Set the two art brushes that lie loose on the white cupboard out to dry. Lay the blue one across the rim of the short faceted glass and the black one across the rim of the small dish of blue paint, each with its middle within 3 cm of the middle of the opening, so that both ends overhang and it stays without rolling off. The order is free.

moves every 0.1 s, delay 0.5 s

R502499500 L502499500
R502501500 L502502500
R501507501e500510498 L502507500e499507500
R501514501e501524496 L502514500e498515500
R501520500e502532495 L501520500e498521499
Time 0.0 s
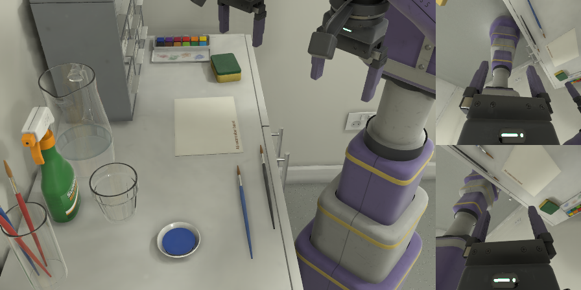C541 R508598435500600500427500568068e518562489 L539585376500600500427500568068e580559345

R501526500e502530496 L501525500e499523499
R501527500501500500500e500526498 L502526500e500524499
R502523500501500499500e498522498 L502522501e499522499
R502520500e498519498 L502519501e498520499
R501520501e498518499 L502519500e498519499
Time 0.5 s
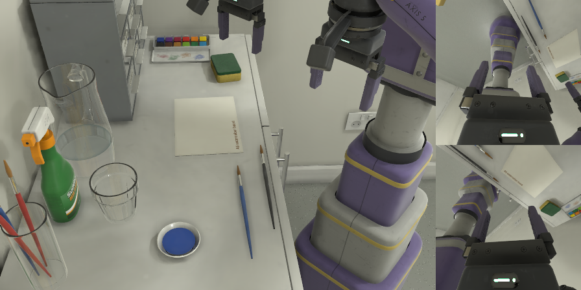C541 R508602435500600500427500568068e519567489 L540590376500600500427500568068e580563345

R501521501501500500500e498519499 L502520500e498521499
R502521500e497520498 L502520500e498521499
R502521500501500499500e497520498 L501520500e498520499
R501520500e497519498 L501519500e498519499
R501518500e497518498 L502516501e497518499
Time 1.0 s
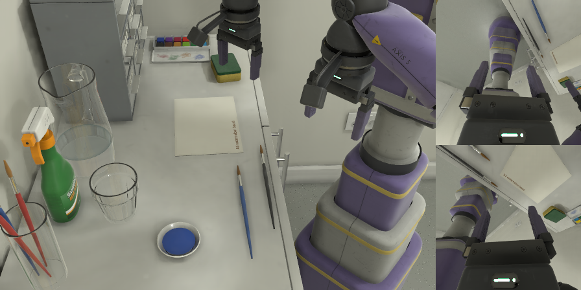C541 R508616435501600501427500568068e519582487 L539603376500600500427500568068e580575344

R501512501e496516498 L502511501e496515499
R502505501
hold
hold
hold
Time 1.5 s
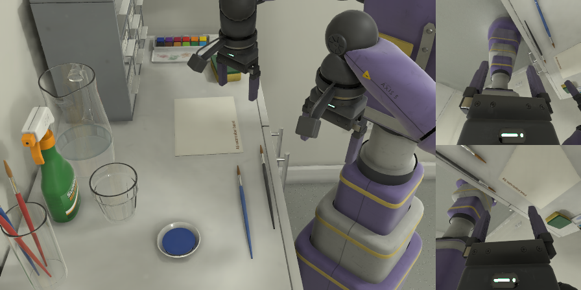C541 R508628435503600503427500568068e519593487 L539614376500600500427500568068e579587343

hold
R500503493500496500464e489489496
R499507485500491500500
R499510479500487500500e476479486
R500512477499484500500
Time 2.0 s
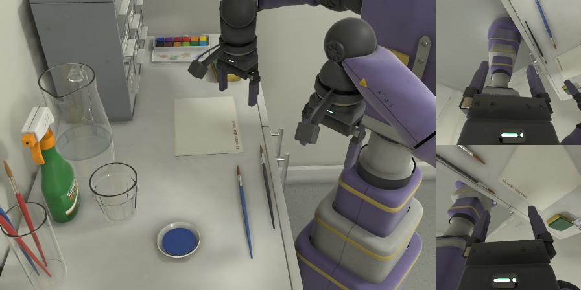C541 R508630435502600502427500568068e518597487 L540616376500600500427500568068e578590343

R502514476499483501500
R505516475498482501500
R510516475498482500500
R515515478499482500500e498524477
R521515483499482501500
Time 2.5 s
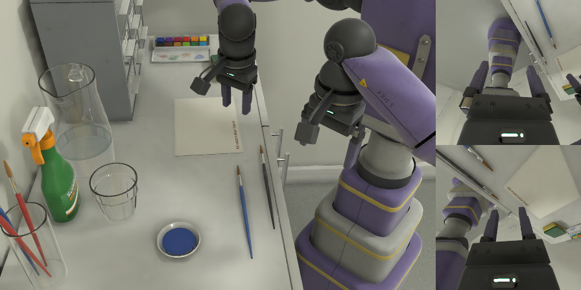C541 R507634428502600503417500556032e511591483 L539616376500600500427500568068e579590343

R525516488498482501500
R525517491498482500500
R523518493499483500500
R516517495500488500500
R508515498500494500500
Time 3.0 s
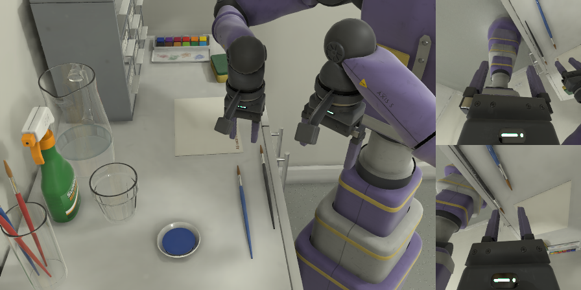C541 R512643416501600502403500526032e508602471 L539616376500600500427500568068e579590343

R503508500
R502502501
hold
hold
hold
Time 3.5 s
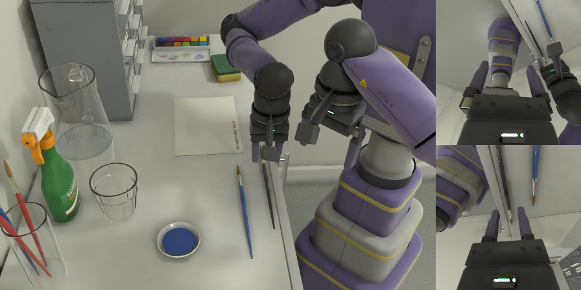C541 R522653411500600501400500498032e511610465 L539616376500600500427500568068e578590343

hold
hold
R502498500
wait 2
R501500500
hold
R501502500
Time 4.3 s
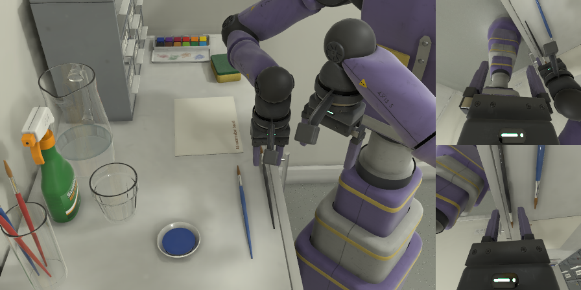C541 R522654411500600501400500498032e512611466 L539616376500600500427500568068e578590343

R501508499
R502513499
R502515499499499500500
R501513499
R501509500
R501506501
hold
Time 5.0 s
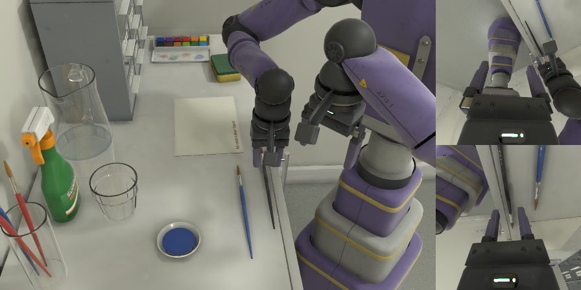C541 R522656411500600501400500498032e512611465 L539616376500600500427500568068e578590343

hold
R501499500500500501468
hold
hold
hold
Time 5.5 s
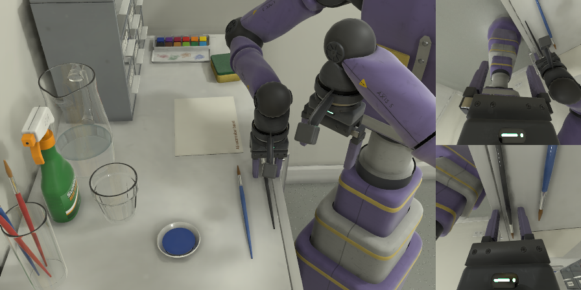C541 R523662411500600500400500497032e514613466 L539616376500600500427500568068e578590343

hold
hold
R501492500
R499484498
R490479491
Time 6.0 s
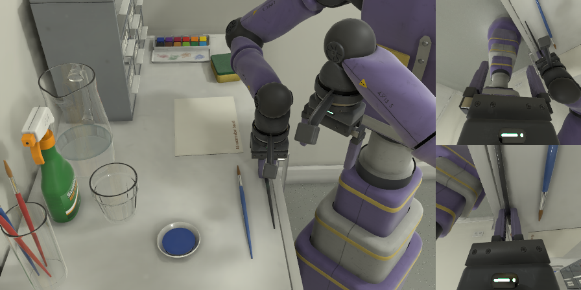C541 R523662411500600500400500497008e514613466 L539616376500600500427500568068e578590343

R480478482
R471484473
R466491467
R463496465
R462498465
R463499466
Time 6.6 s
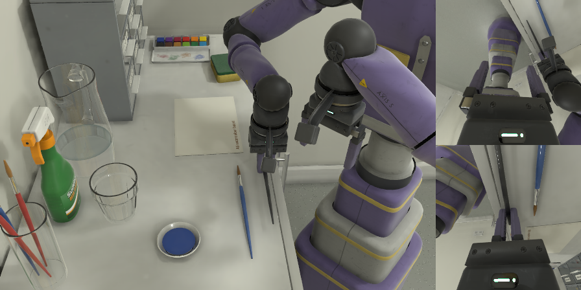C541 R520657409500600500400500497008e512612464 L539616376500600500427500568068e578590343

R464499467
R466499469
R469500472
R475503476
R481506481
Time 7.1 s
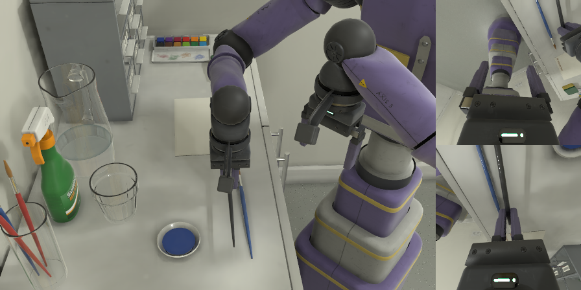C541 R501652392501600501400501497008e507611447 L539616376500600500427500568068e578590343

R490509490
R498511497
R502509500
R503506501
hold
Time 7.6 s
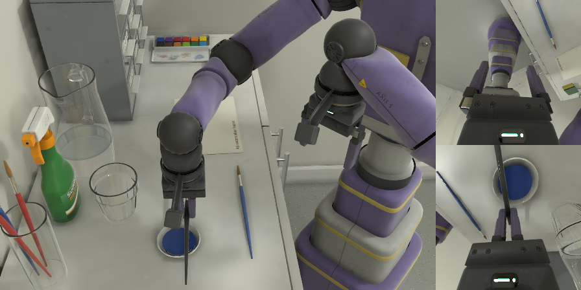C541 R483653376501600500400501497008e506605427 L539616376500600500427500568068e578590343

hold
hold
hold
hold
R502499502
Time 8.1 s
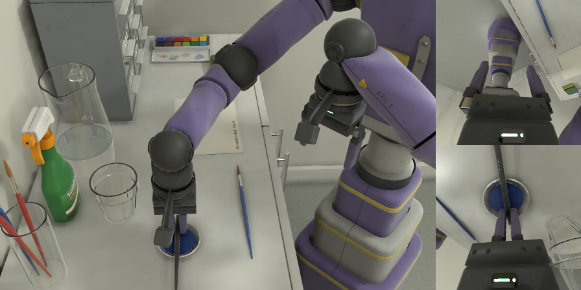C541 R480658373500600500400500497008e507604422 L539616376500600500427500568068e578590343

hold
R503499502
hold
hold
R502499501500500500524
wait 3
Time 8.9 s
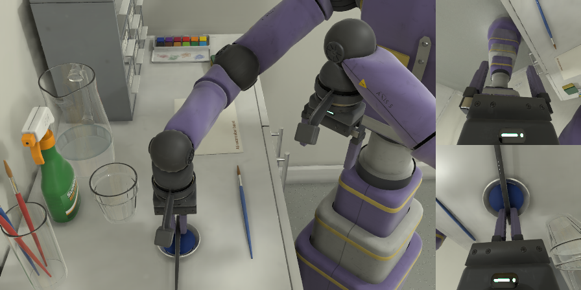C541 R480658373500600500400500497008e507605423 L539616376500600500427500568068e578590343

R502498501
R502492501
R503484502
R512479507498500499500
R522478514495500499500
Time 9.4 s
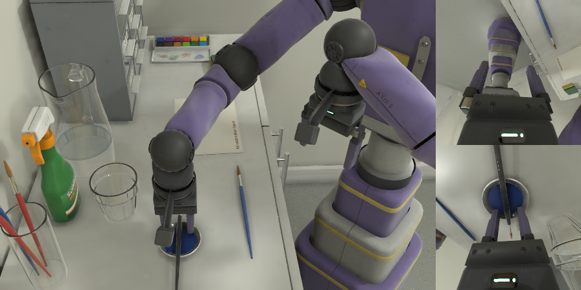C541 R480658373500600500400500497032e507605423 L539616376500600500427500568068e578590343

R532484522492499500500
R539491527490498499500
R542497529490498499500
R541502529491499499500
R537507525492499498500
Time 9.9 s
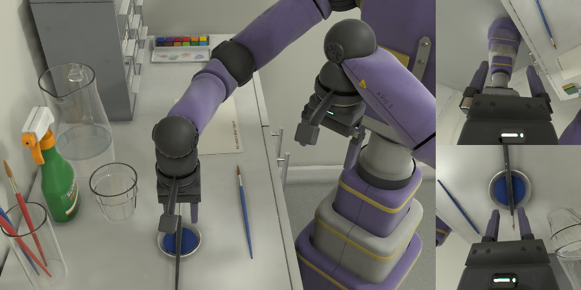C541 R483651375500600497400500497032e506605426 L539616376500600500427500568068e578590343

R530510520494499498500
R519511513496499499500
R510511507
hold
hold
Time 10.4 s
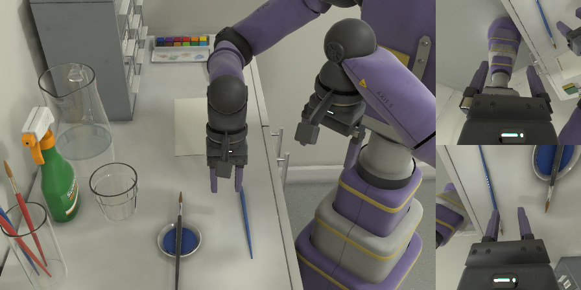C541 R503649389500598479400499494032e508611452 L539616376500600500427500568068e578590343

hold
R502500500
R502501500
R502505500
R501510500
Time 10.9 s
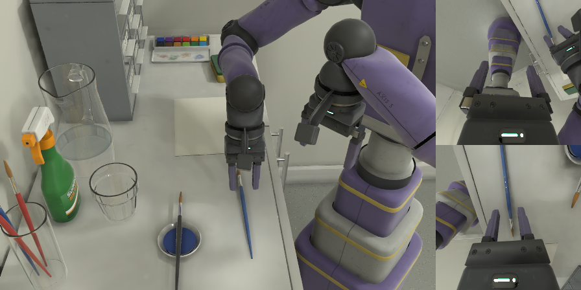C541 R510653394501597475400500493032e511612462 L539616376500600500427500568068e578590343

R501514500500499500500
R501514500
R501511501
R501507501
R501503501
hold
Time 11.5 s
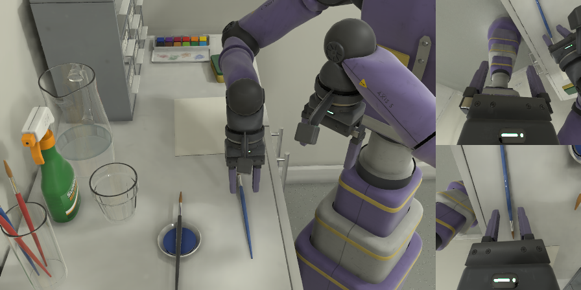C541 R510656394502597475400500493032e512613462 L539616376500600500427500568068e578590343

hold
hold
hold
hold
R501499499
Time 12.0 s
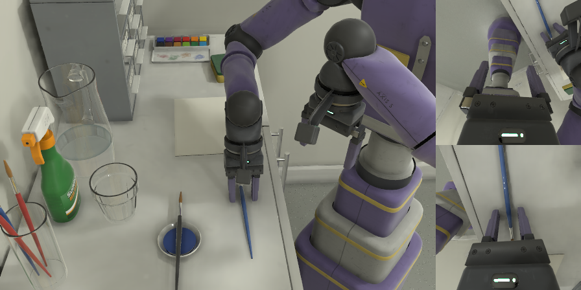C541 R510662394502597474400500492032e513614462 L539616376500600500427500568068e578590343

hold
hold
hold
R501500500500500500468
hold
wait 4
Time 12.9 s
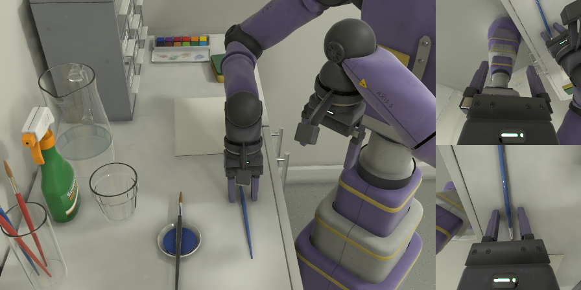C541 R510662394502597475400500492032e513614462 L539616376500600500427500568068e578590343

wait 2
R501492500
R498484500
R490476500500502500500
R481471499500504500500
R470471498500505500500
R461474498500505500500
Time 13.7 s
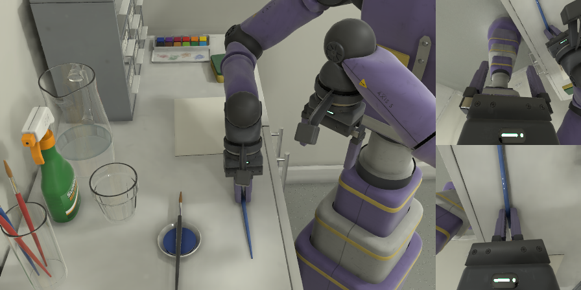C541 R510662393502597475400500492008e513614462 L539616376500600500427500568068e578590343

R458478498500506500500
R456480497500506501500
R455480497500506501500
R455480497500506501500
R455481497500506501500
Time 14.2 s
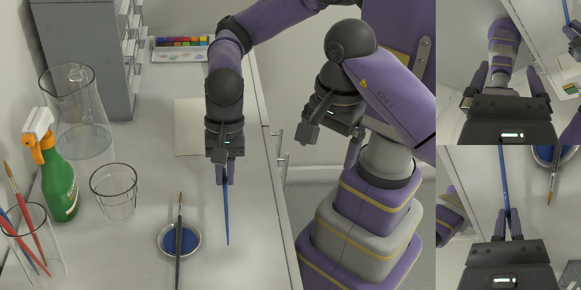C541 R499648393501597475400501498009e508609460 L539616376500600500427500568068e578590343

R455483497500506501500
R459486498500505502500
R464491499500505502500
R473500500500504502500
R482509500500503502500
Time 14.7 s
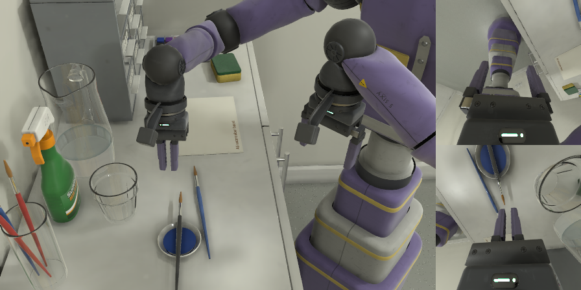C541 R473637391499597475400501509009e502603453 L539616376500600500427500568068e579590343

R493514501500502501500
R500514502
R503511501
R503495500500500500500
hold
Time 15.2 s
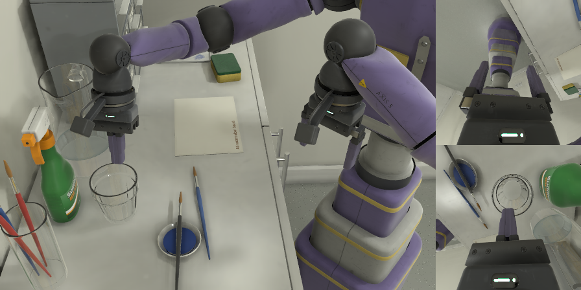C541 R454634391496597474402501517000e498595441 L539616376500600500427500568068e579590343

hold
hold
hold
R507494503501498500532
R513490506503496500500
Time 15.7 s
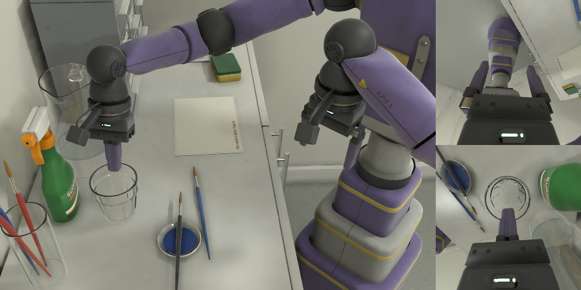C541 R452637391496596474402501519000e498596439 L539616376500600500427500568068e579590343

R524493511505494501500
R536500515506492501500
R545507520507490500500
R549512523509489499500
R548517522509489499500
R544523518509489499500
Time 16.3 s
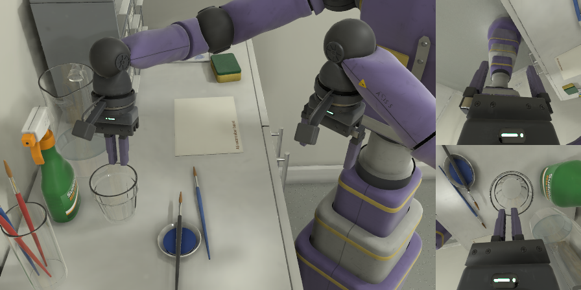C541 R455634392497597477401500515017e498596441 L539616376500600500427500568068e579590343

R534528514508490499500
R522531509507492499500
R511526505505495500500
R505517503
R502507501500499500500
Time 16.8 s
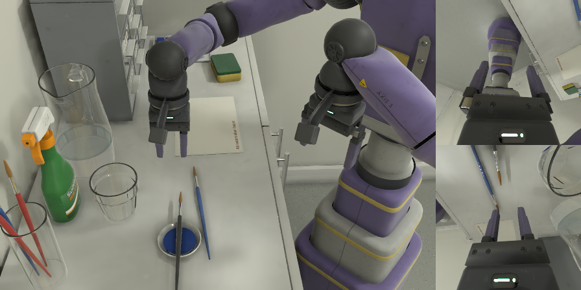C541 R477639402498599489400498498032e502601457 L539616376500600500427500568068e579590343

R502502501
hold
hold
R502505500
R502511499
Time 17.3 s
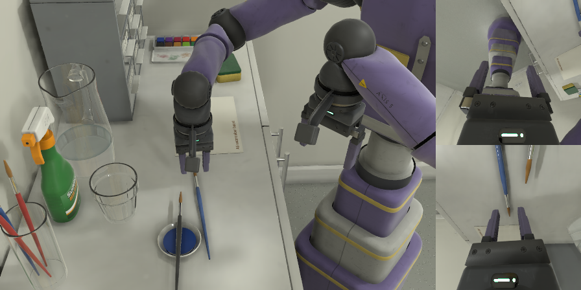C541 R487654406500600500401500485032e505605459 L539616376500600500427500568068e579590343

R502514499
R503515500
R503512500500500500500
R502507501
hold
